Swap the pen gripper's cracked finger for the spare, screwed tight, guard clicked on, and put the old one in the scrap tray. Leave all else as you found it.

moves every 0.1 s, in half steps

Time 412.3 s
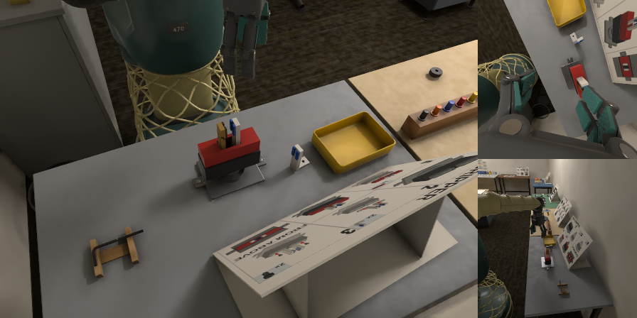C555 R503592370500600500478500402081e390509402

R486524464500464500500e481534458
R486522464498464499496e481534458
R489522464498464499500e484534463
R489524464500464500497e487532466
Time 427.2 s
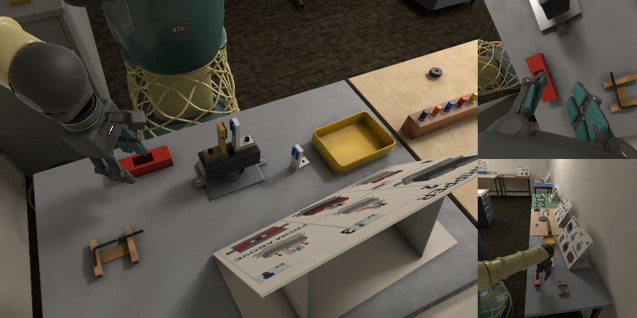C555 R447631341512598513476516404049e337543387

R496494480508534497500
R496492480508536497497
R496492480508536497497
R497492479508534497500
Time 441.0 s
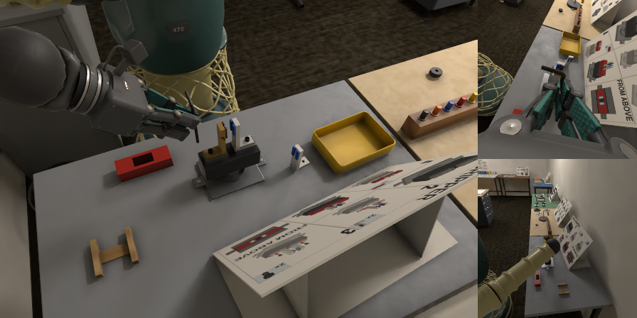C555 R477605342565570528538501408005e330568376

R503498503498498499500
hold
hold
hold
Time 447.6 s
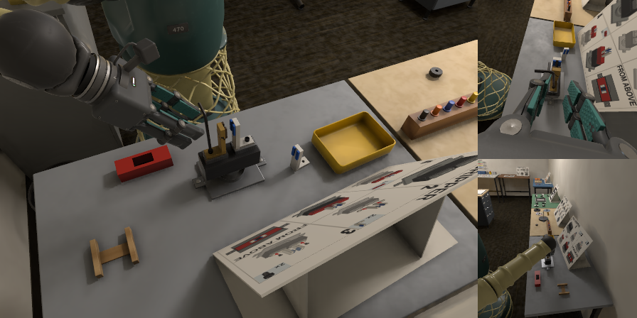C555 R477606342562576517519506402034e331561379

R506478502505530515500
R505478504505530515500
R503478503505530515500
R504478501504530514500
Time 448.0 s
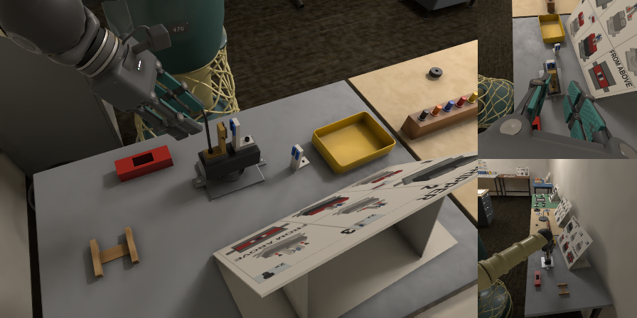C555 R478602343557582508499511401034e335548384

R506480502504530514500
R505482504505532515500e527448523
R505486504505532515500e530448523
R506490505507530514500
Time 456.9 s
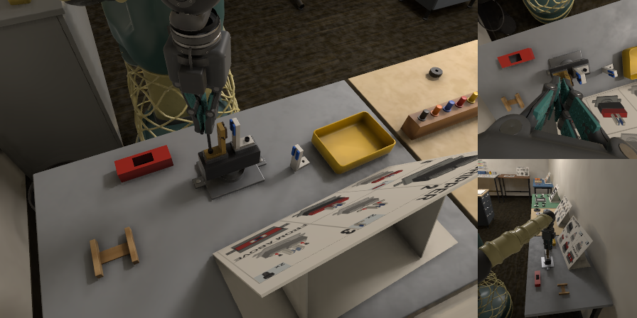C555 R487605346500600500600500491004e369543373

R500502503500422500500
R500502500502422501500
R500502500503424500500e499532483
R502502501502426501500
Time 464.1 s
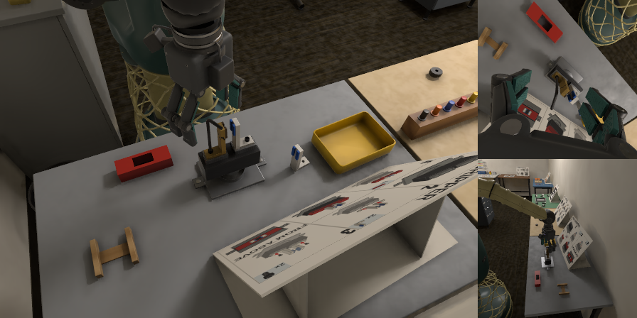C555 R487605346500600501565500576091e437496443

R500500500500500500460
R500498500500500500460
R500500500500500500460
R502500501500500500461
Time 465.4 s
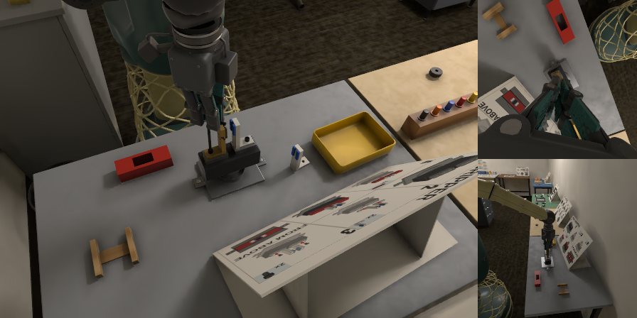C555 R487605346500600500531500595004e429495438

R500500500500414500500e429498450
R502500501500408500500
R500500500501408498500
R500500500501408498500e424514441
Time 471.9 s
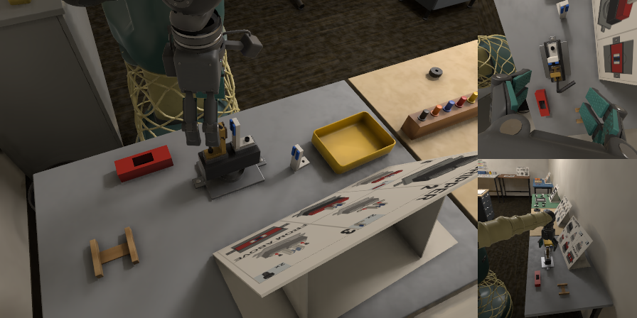C555 R487605346500600500486500401095e375526385

R500498500500598500500e522456539
R502498501499598502500e526458540
R502500501499598502500
R502500501500598500500e532456546
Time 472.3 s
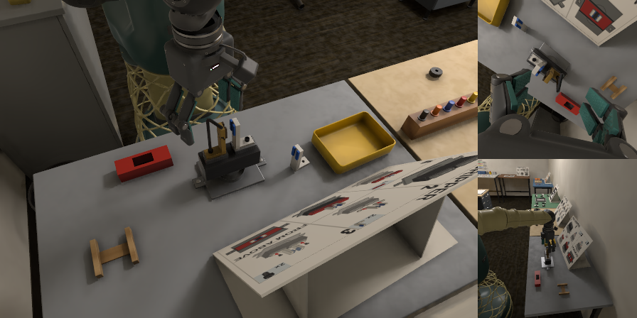C555 R487605346500600500429500430095e381516394

R499498502500600500500
R499498502500598500500e538458551
R502498501500598500500
R500500500500598500500e548462551
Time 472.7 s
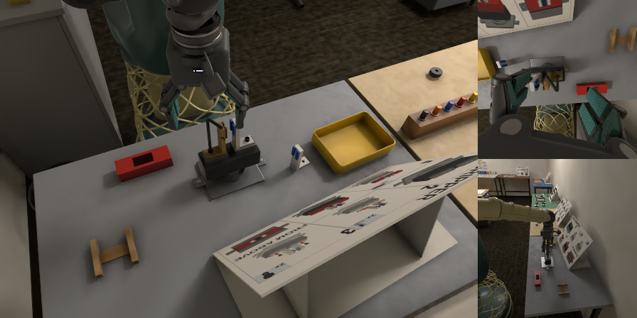C555 R487605347500600500400500507095e390507405

R500498500499598502500
R500498500499598502500e555466555
R502498501499598502500
R500500500500598500500
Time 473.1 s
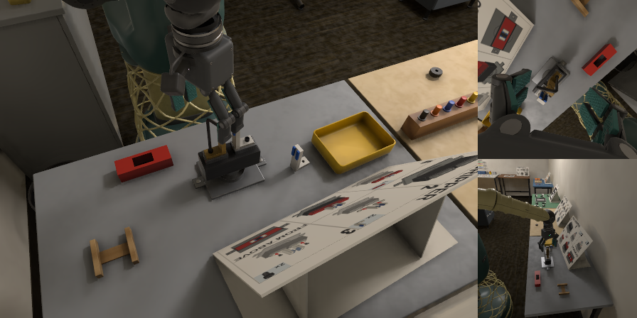C555 R487605347499600500431499573095e402500417

R500500500500598500500e563478556
R500500500500598500500
R500500500500598500500e570486557
R502500501499598502500
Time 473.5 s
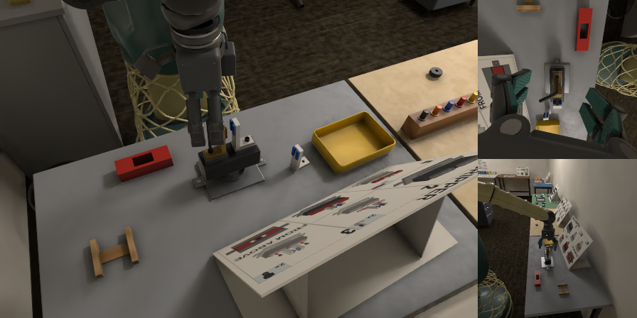C555 R487605346500600501490499599095e417496429

R502500501499594502500e574494555
R500498500500584500500
R498500499500570500500
R500500500500552500500
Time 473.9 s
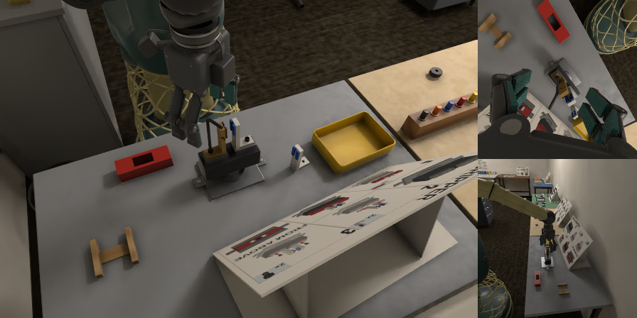C555 R487605346500600501555499583095e431495439

R502500501499536502500e526504519
R500500500499518502500
hold
R500498500500500500500
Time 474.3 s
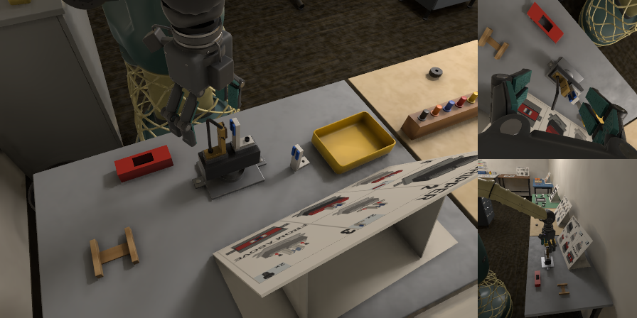C555 R487605346500600500565500576095e435496442

R502498501500500500460
R500500500500500500460
R500500500500500500460
R500500500500500500460
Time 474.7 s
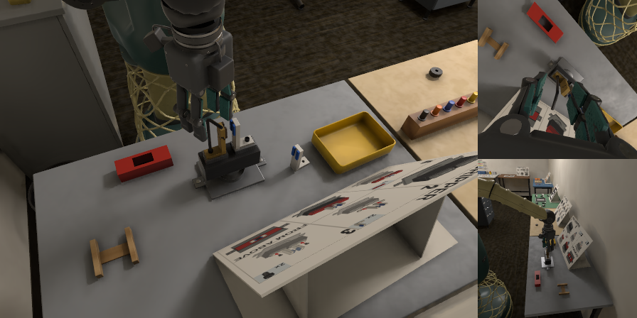C555 R487605346500600500565500576049e435496442

R500500503500498500460
R500500503500498500462
R500500500500500500500
hold
hold
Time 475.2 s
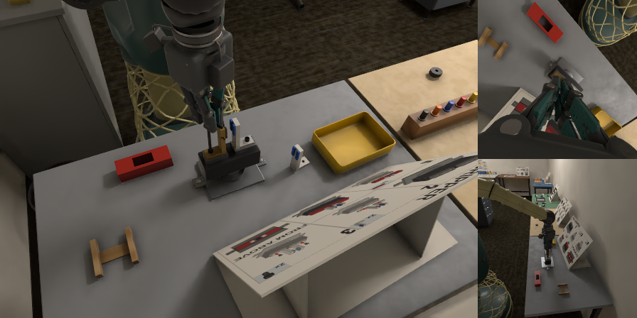C555 R487605346500600501565500576004e435496442

hold
R500500500500488500500
R500498500500472500500
R500500500500456500500
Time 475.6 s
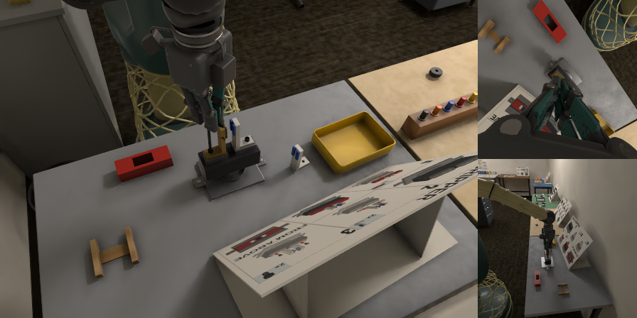C555 R487605346499600501557500582004e433496441

R500500500498442499500
R499500502501426498500e436496458
R500500500501414498500
R500500500501408498500e425506444
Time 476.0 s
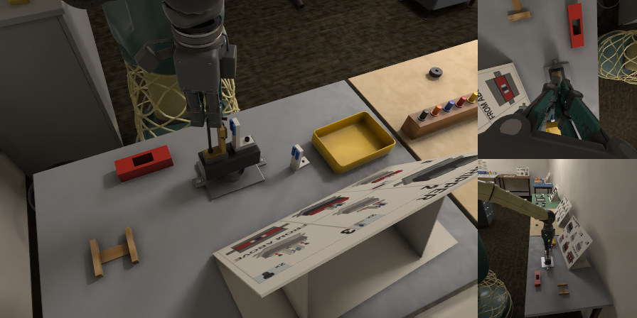C555 R487605347499600500498500600004e421495433

R500500500501406498500
R500500500501406498500e426514442
R500500500501408498500
R502500501501408498500e432524442
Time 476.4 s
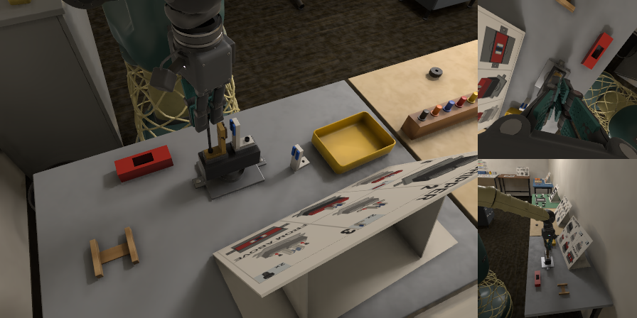C555 R487605347499600500434499575004e407498421

R502500501501408498500
R502500501501406498500
R502500501501406498500e440534441
R502500501501408498500
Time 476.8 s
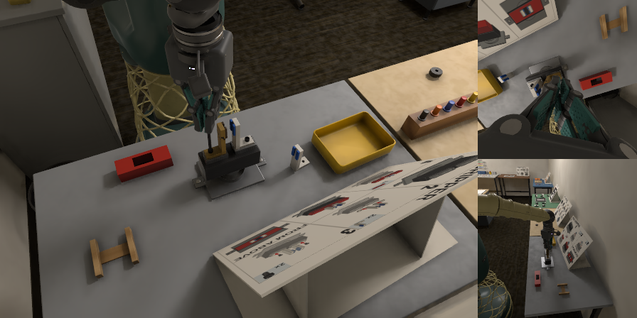C555 R487605347499600499401499514004e394504409

R500500500503408500500
R500500500503406500500e455544445
R502500501502406501500
R500500500500408500500e462544449
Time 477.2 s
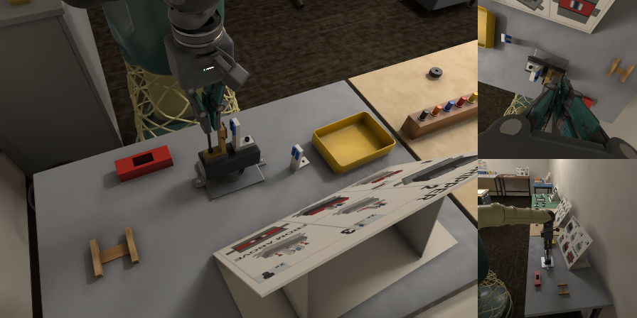C555 R486605346500600500411499454004e384513398

R502502501501408498500
R500502500501406498500
R500502500500406500500e473544458
R502502501500408500500
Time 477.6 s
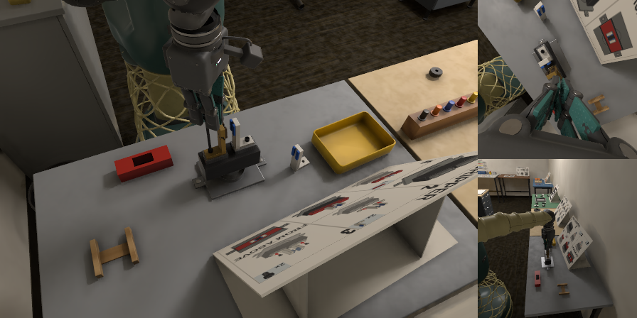C555 R486605346500600500470500405004e377522389

R502502501500408500500e479544463
R502502501500406500500
R502502501500406500500e482544466
R502502501500406500500
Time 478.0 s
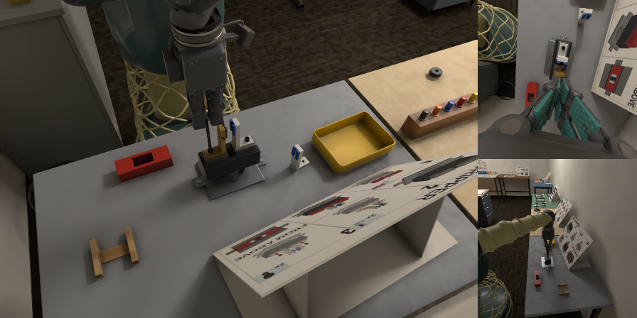C555 R487605346500600499530500405004e373531381

R502502501501406498500e485542469
R500502503503408500500
R500502503503408500500e489542472
R502502501500406500500
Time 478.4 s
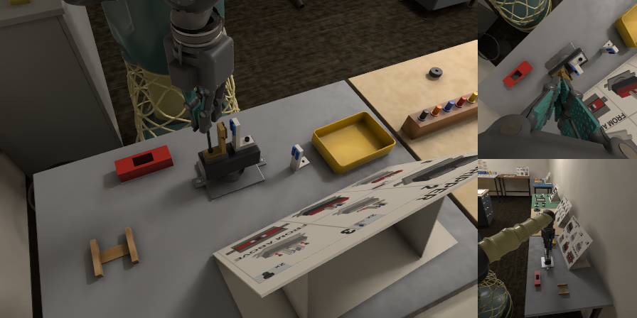C555 R487605346500600500584500446004e370539375

R502502501500406500500e492540475
R502502501501406498500
R502502501503406500500e495538478
R502502501502406501500
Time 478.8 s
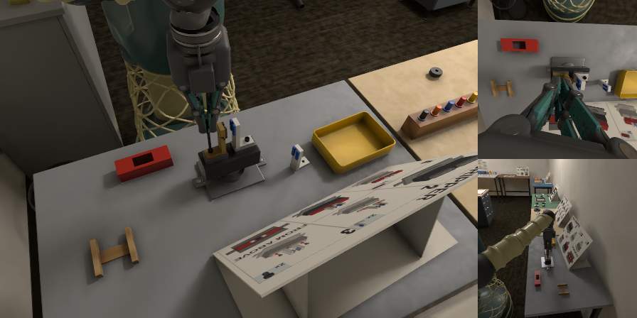C555 R487605346500600500599500514004e369547371

R502502501500410500500e498536480
R500502503500420500500
R500502503502434501500
R502502501502450501500e502520488
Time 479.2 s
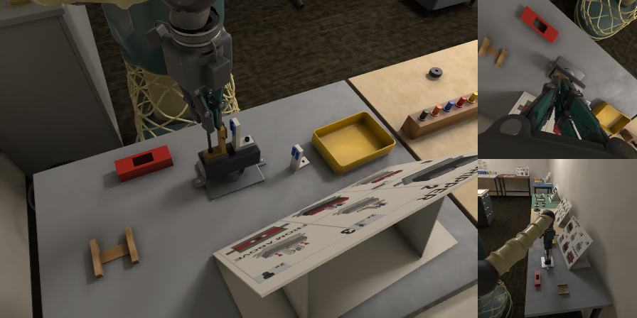C555 R487605346500600500571500571004e368553367

R503502503502464501500
R502502501500480500500
R500502503500494500540
R502502501500500500540
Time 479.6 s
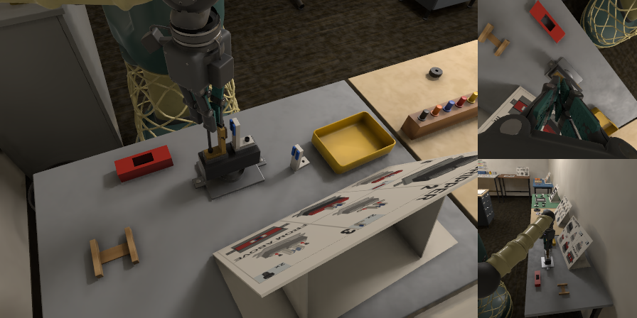C555 R487605346500600500561500579005e368555366

R502502501502500501540
R502500501500500500540
R502498501500500500540
R500498500500500500535
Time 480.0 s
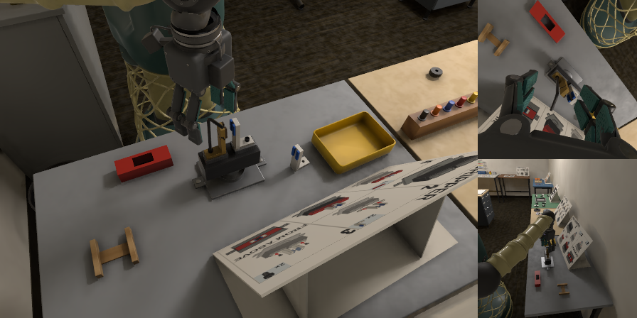C555 R487605346500600500561500579089e368555366

hold
hold
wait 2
R502498501500514500500
R502498501500530500500
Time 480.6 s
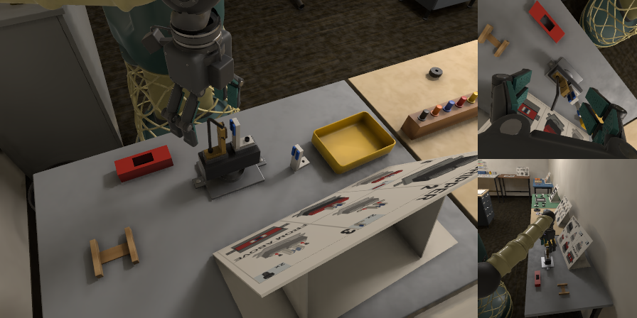C555 R487605346500600500562500578095e368555367

R502498501500548500500e502486507
R500498500500562500500
R500500500500578500500e501474514
R500498503500592500500
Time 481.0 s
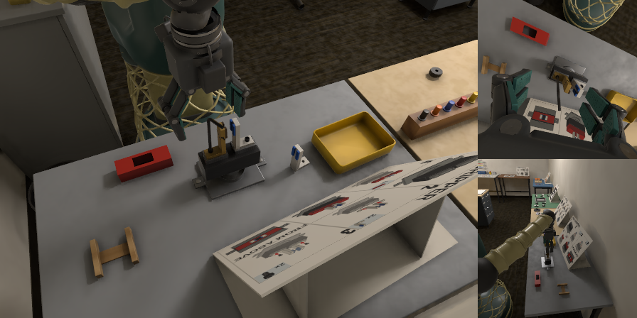C555 R487605346500600500591499540095e369550369

R500498503500598500500e504464520
R500498500500598500500
R500500500500598500500e507464522
R500500500500598500500
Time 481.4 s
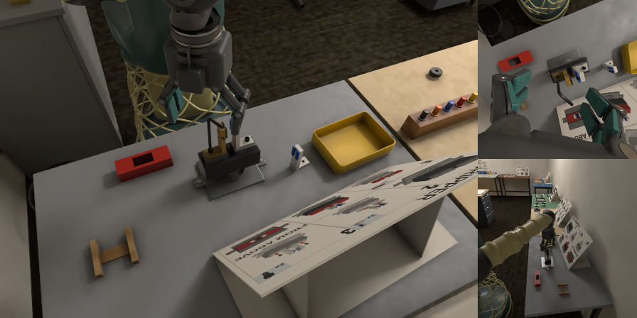C555 R487605346501600500595500468095e369542374

R502500501500598500500e510462525
R500498500500598500500
R500498500500598500500e511460528
R499498502500598500500
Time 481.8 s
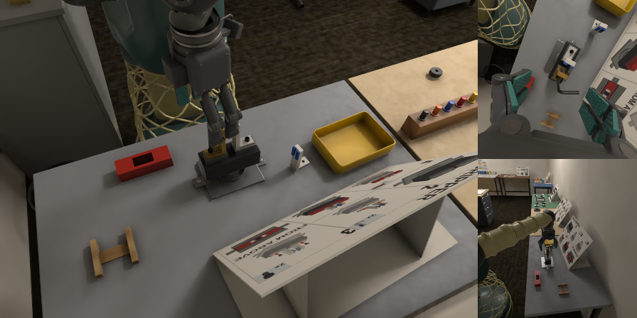C555 R487605346501600500556500417095e372534379

R502500501499598502500e518460531
R502498501499598502500
R500498500500598500500
R500498500500598500500e521456537
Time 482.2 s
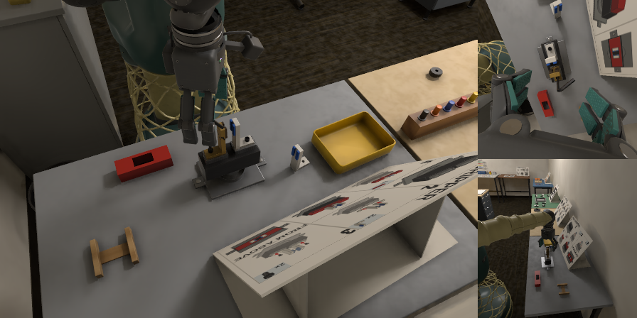C555 R486605346500600500476500403095e376524387

R502500501500600500500
R500500500500600500500e529458540
R502498501500598500500
R500498500500598500500e534458547
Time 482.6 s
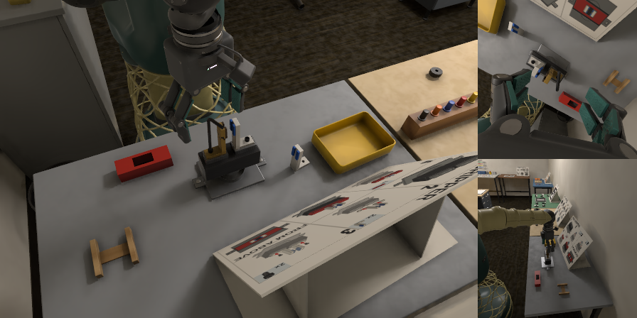C555 R487605347500600500422500438095e382515396

R500500500500598500500
R500500500500598500500e541458551
R502498501499598502500
R502498501499598502500e551462554
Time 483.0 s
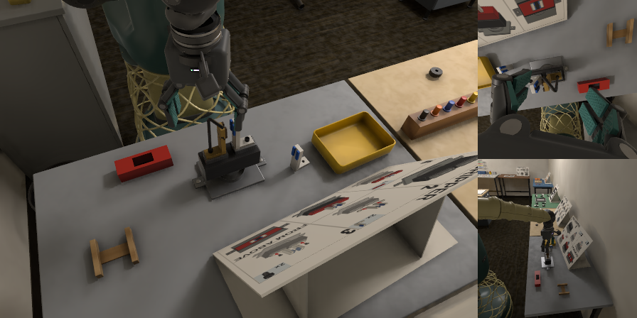C555 R487605347500600500401500516095e392505407

R502498501500598500500
R498500499500598500500
R497500500500598500500e561472558
R502498501499598502500
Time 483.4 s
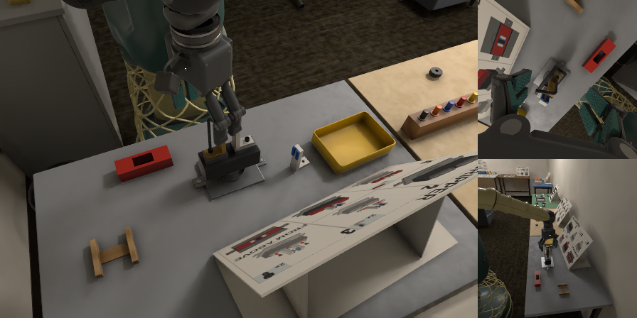C555 R486605346500600500432500573095e404499419

R500500500499598502500e567480557
R502498501500596500500
R502500501500596500500
R500500500500596500500e573494557
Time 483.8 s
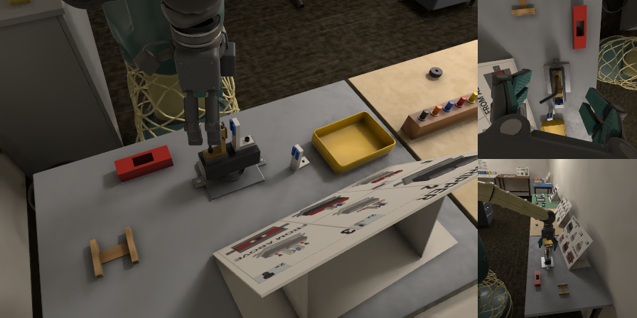C555 R487605346500600501508499600095e420495432

R502500501499584502500
R500500500499570502500e553502540
R500500500500552500500
R498500499500536500500
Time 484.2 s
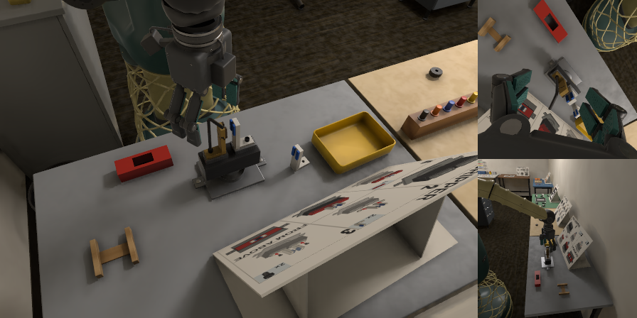C555 R487605347500600500555500583095e432496440

R500498500500518500500
hold
R499500502500500500500
R499502502500500500460
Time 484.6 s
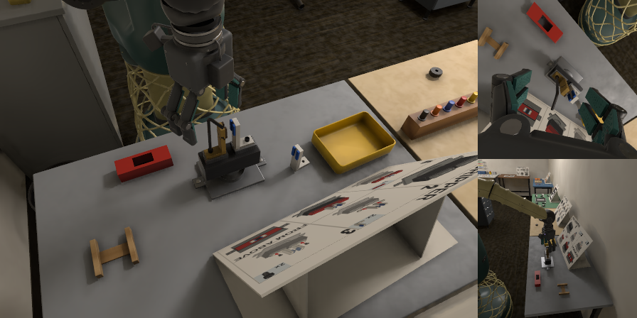C555 R487605346500600501565500576095e434496441

R500500500500500500460
R502498501500500500460
R500500500500500500460
R500500500500500500460
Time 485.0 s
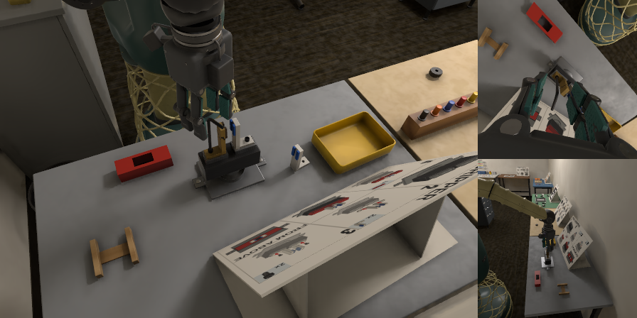C555 R487605346500600501565499576040e434496441

R500500500500500500460
hold
hold
hold
hold
